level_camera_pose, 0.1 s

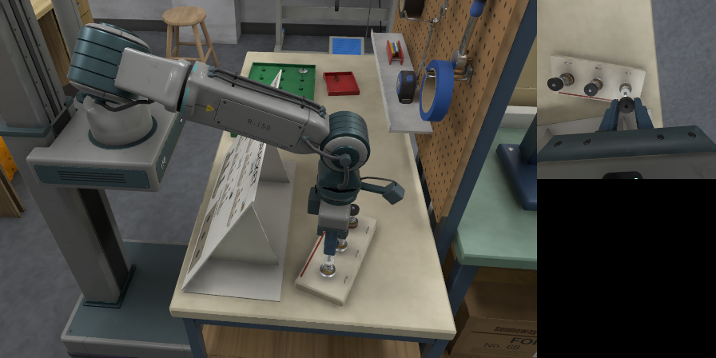R 105 605 512, 0 100 0, -21 0 -98, 25. Base. Camera 1546, -1 66 75, 100 1 0
R526651378500600500479500402025 B500500500

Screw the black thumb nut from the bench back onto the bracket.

R526653378500600500479500402009
